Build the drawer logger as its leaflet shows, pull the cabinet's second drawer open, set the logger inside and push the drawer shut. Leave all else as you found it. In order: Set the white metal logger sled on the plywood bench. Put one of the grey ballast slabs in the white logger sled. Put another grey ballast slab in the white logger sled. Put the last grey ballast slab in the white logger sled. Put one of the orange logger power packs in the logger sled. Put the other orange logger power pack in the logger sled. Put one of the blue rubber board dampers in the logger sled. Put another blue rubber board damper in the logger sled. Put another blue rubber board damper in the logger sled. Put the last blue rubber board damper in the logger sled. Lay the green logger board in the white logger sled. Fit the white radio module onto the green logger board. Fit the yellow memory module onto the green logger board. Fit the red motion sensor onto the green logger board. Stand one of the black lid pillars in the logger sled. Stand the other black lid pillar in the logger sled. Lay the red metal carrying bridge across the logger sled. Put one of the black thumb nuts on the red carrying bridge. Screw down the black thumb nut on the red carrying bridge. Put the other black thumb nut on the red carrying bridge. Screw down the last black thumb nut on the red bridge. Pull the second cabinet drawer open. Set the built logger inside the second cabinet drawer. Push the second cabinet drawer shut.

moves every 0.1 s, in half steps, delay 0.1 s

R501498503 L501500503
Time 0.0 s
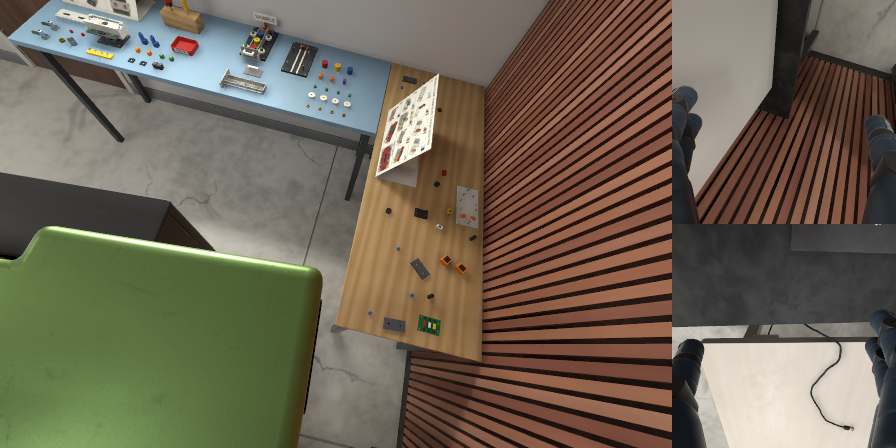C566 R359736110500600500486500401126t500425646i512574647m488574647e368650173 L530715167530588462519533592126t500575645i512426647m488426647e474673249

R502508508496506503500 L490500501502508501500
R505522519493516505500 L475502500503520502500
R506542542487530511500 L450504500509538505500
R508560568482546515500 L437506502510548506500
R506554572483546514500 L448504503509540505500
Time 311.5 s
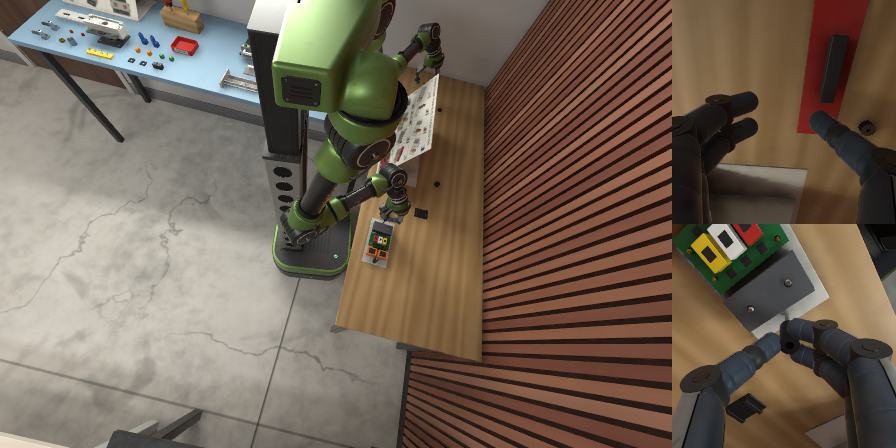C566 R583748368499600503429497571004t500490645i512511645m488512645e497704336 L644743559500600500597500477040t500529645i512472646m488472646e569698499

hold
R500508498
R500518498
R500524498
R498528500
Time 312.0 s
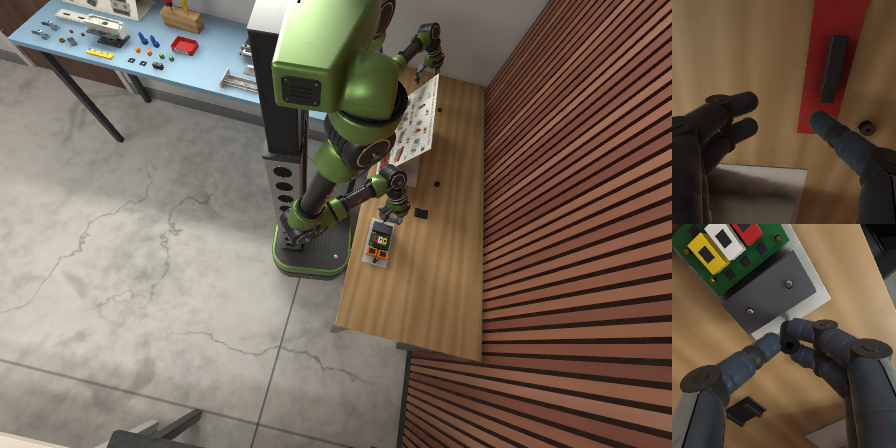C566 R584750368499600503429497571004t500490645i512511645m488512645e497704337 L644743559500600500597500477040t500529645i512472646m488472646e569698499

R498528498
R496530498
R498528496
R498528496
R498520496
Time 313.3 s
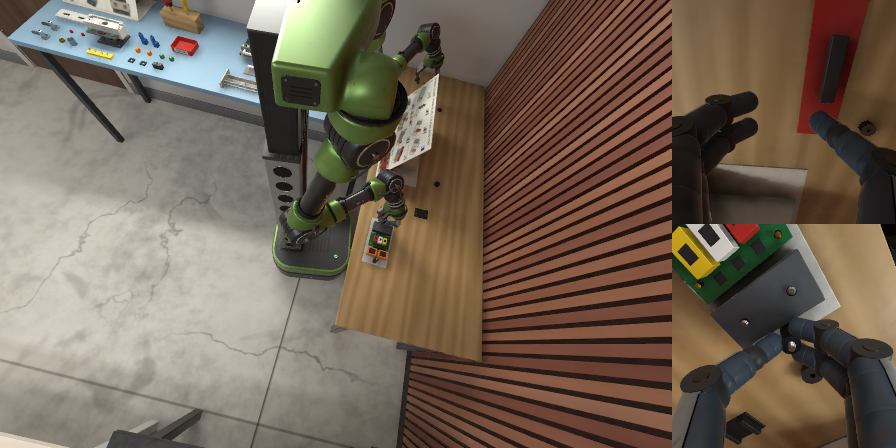C566 R584756368499600503429497571005t500491644i512513646m488513646e496703336 L644743559500600500597500477040t500529645i512472646m488472646e569698499

Rt500496500i500503500m500503500
hold
Ri500502499m500502499
Rt500496501
R498498498t500496501i500499499m500499499
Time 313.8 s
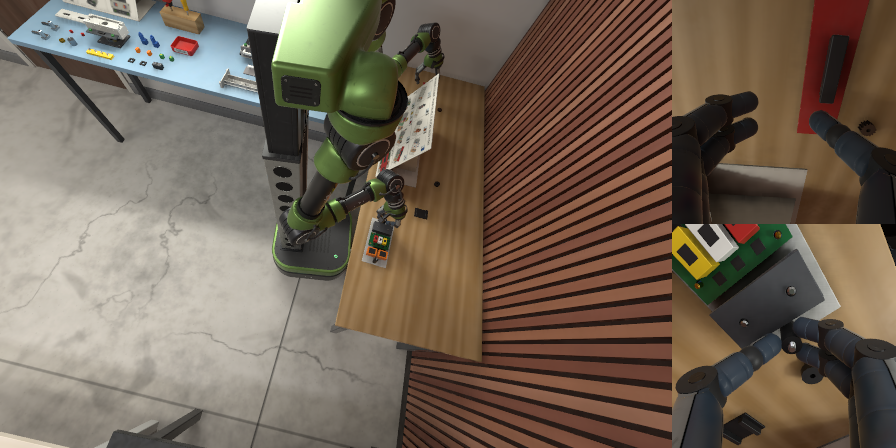C566 R584756368499600503429497571010t500489643i512516646m488516646e497703336 L644743559500600500597500477040t500529645i512472646m488472646e569698499

R496486498t500496501i500499500m500498500
R496470498t500496501
R498456498t500496501i500500501m500499501
R498452498i500501501m500501501
R498464498
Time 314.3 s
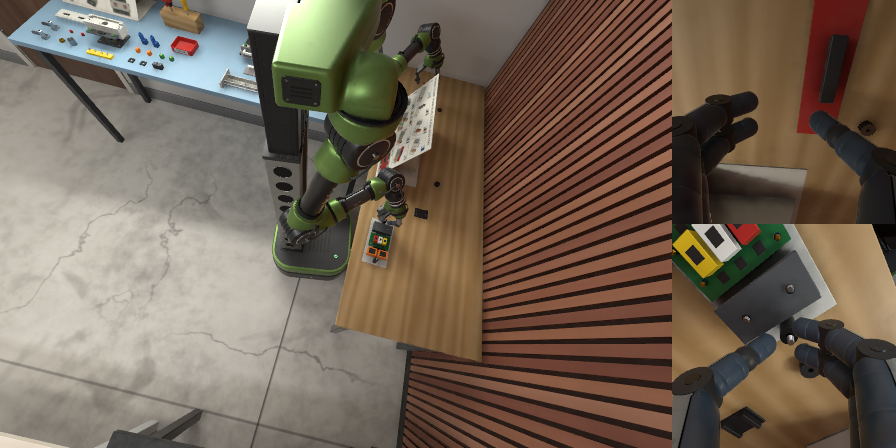C566 R583753368499600503429497571014t500485644i512515646m488515646e496703336 L644743559500600500597500477040t500529645i512472646m488472646e569698499

R498478498
Ri500501500m500501500
hold
Rt500499500
hold
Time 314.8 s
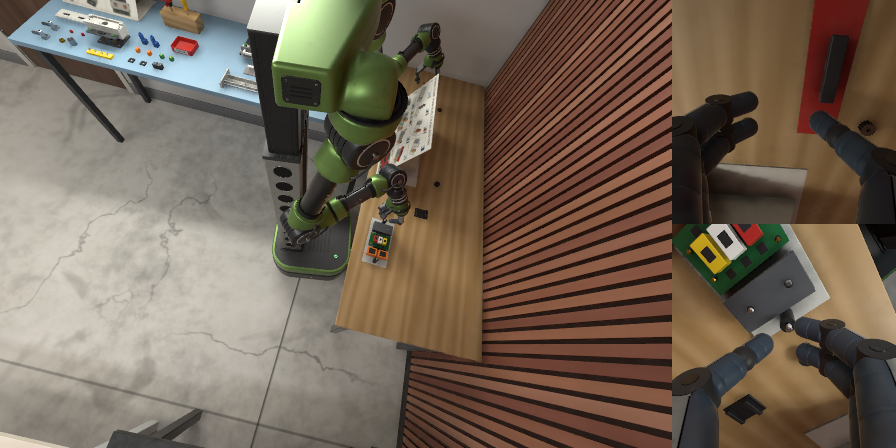C566 R583748368499600503429497571017t500482645i512517646m488517646e497704337 L644743559500600500597500477040t500529645i512472646m488472646e569698499

R490500495500502500500 L508502499
R473500486500506502500 L522508504
R445502473502512504500 L545516510
R418502459503518506500 L562526517500498500500
R393502449503524506500 L564532517
R374502441503528508500 L553534513
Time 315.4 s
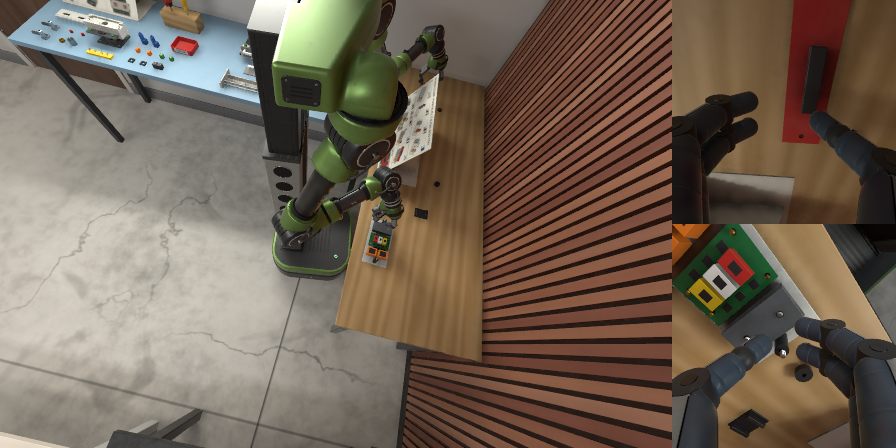C566 R575748363497600504434495575018t500482645i512517646m488517646e491701334 L651746561500600500597500478040t500529645i512472646m488472646e573695502

R366502435503530508500 L535528509
R361502430505532508500
R368502431505530508500 L506506501
R378502436505528508500
R395502449503524508500 L498500498
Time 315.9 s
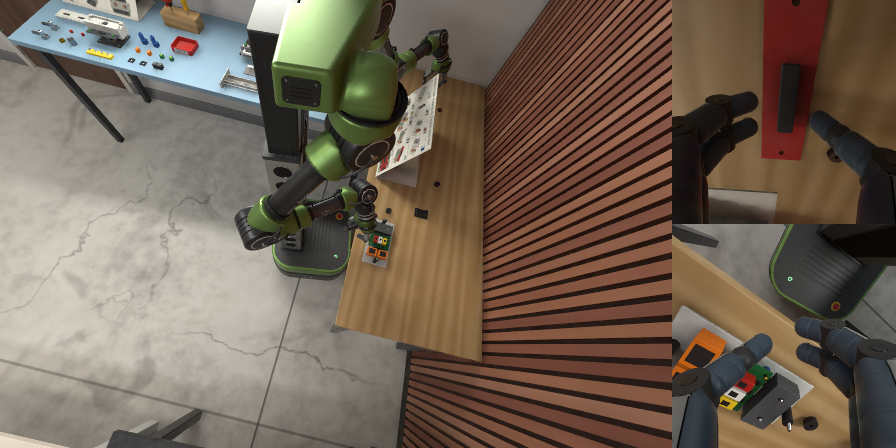C566 R546749349493599508453489588018t500482645i512517646m488517646e463679327 L657751563500600500598500478040t500529645i512472646m488472646e579690506

R419500463503518506500
R442500475502512504500
R467500485
R483500491500504500500
hold
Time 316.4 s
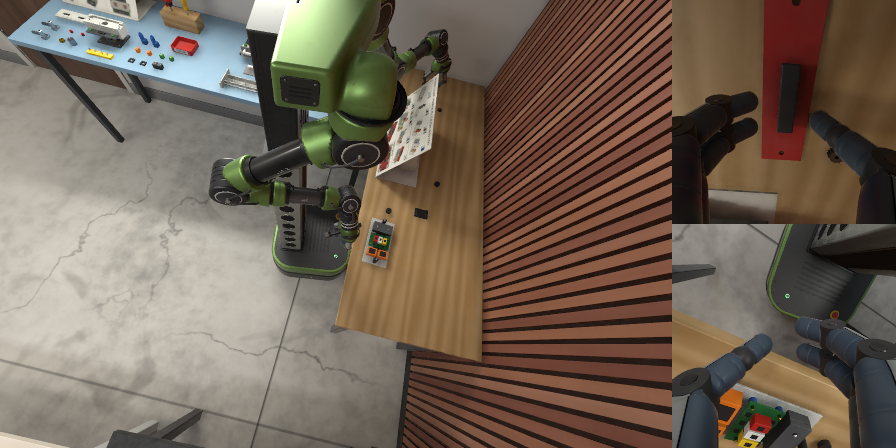C566 R535749344491599511462487591018t500482645i512517646m488517646e450669355 L657751563500600500598500478040t500529645i512472646m488472646e579690506

hold
hold
hold
hold
hold
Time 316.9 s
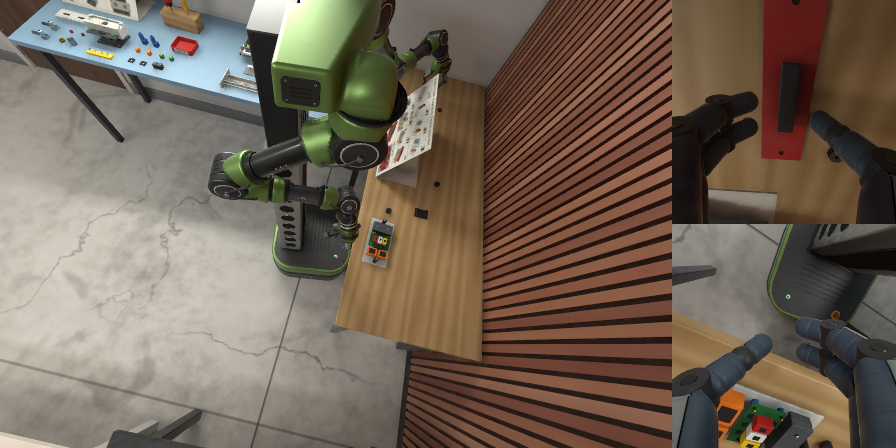C566 R535749344491599510462487592018t500482645i512517646m488517646e450669355 L657751563500600500598500478040t500529645i512472646m488472646e579690506

L500500502
L502500502
hold
hold
hold
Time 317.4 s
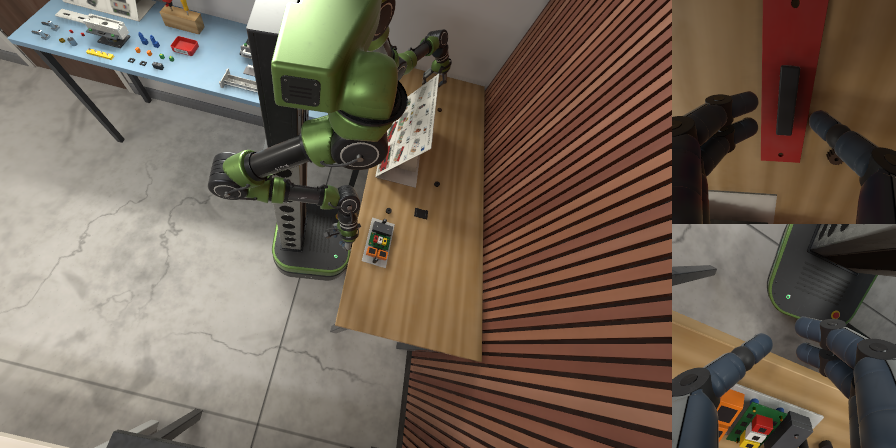C566 R535749344491599510462487592018t500482645i512517646m488517646e450669355 L657751563500600500598500478040t500529645i512472646m488472646e579690506

L500500498
L499514494500498500500
L501528490
L501538488
L501538492502498500500
L499536494
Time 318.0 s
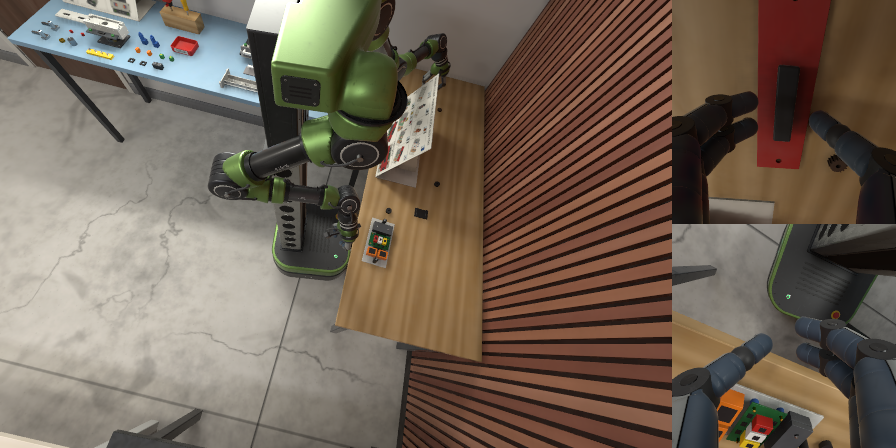C566 R535749344491599510462487592018t500482645i512517646m488517646e450669355 L658756562500600500598500479040t500529645i512472646m488472646e580690506

L498534496
L498524496
hold
hold
hold
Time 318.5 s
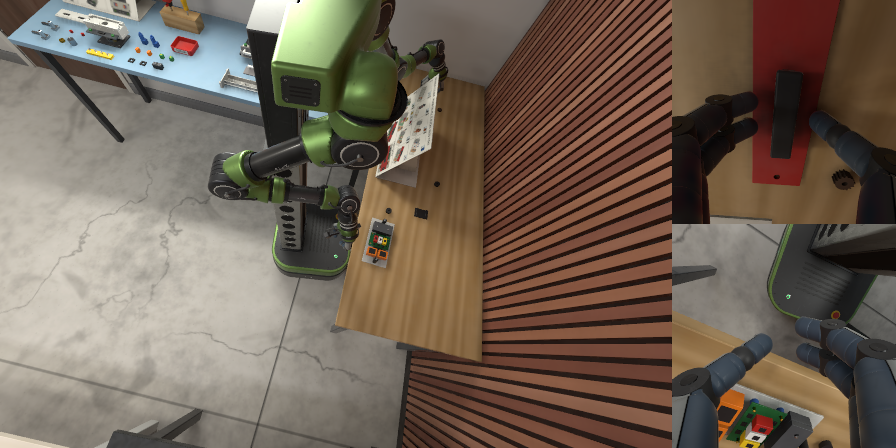C566 R535749344491599510462487592018t500482645i512517646m488517646e450669355 L658761562500600501598500480040t500529645i512472646m488472646e580690506

Lt500496500i500504500m500504500
Li500505500m500505500
Lt500496500
Lt500496500i500505500m500505500
Lt500496500i500505500m500505500
Lt500496500
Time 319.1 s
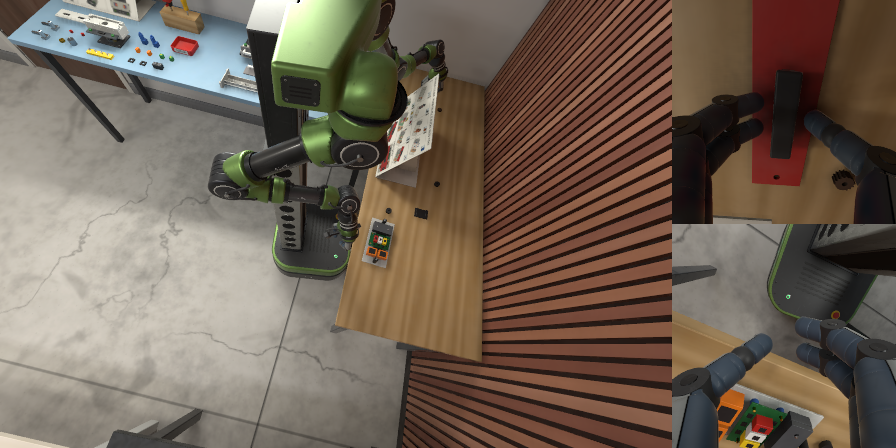C566 R535749344491599510462487592018t500482645i512517646m488517646e450669355 L658761562500600501598500480029t500524645i512478646m488478646e580690506

Lt500496500i500505500m500505500
Lt500496500i500505500m500505500
Lt500496500i500505500
Lt500496500i500505500m500505500
Lt500496500i500505500m500505500
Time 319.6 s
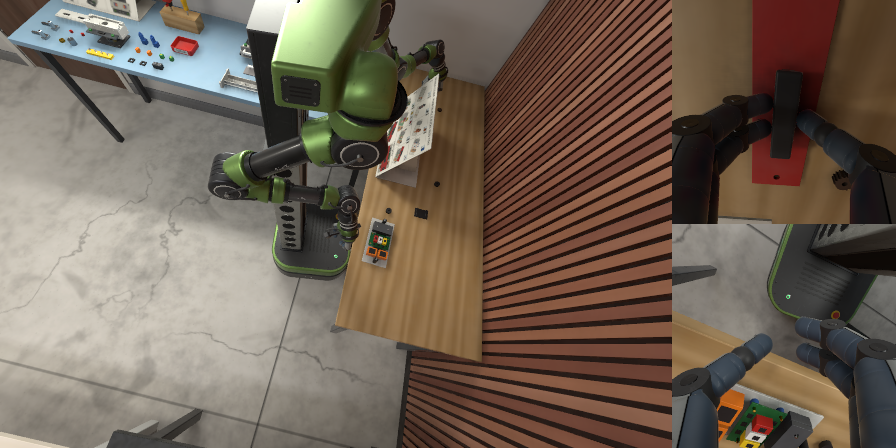C566 R535749344491599510462487592018t500482645i512517646m488517646e450669355 L658761562500600501598500480016t500517645i512484647m488484647e580690506

Lt500499500i500501500m500501500
Lt500491496i500507497m500506497
Lt500482492i500513494m500513494
Lt500477488i500518492m500518492
hold
Lt500482491i500517493m500516493
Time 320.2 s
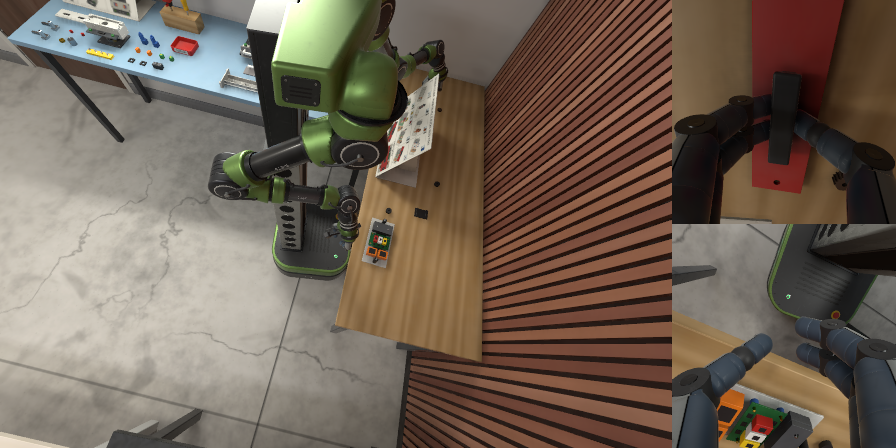C566 R535749344491599510462487592018t500482645i512517646m488517646e450669355 L658761562500600501598500480007t500511643i512488646m488488645e580690505

Lt500483492
Lm500517493
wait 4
L500494498
hold
hold
L498486498
